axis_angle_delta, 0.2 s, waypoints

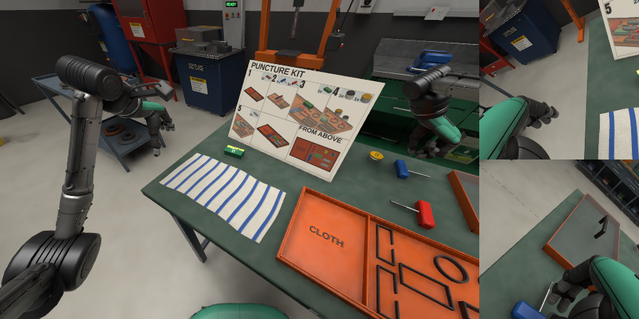R 533 -546 932, 0 0 -100, -44 -90 0, 7, tips 16 37 124, 23 59 125, 6 58 125, -10 40 66, -22 39 59. L 536 219 982, 0 0 -100, -100 0 0, 96, tips 15 12 123, 21 -106 124, 4 -106 125, -13 -107 122, -28 -104 102. Base. Head 0 34. Camera 161 0 1260, 72 0 -69, 0 -100 0

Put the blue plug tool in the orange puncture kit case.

right position: 0.0 0.0 -0.1; gripper: 0.0; thumb: 0.0 0.4 0.1; index: 0.0 -0.4 0.0; middle: 0.0 -0.4 0.0; ring: 0.0 0.0 0.1; little: 0.0 0.0 0.1
left position: 0.0 0.0 0.0
base: 0.0 0.0 0.0
head: 0.0 -0.1
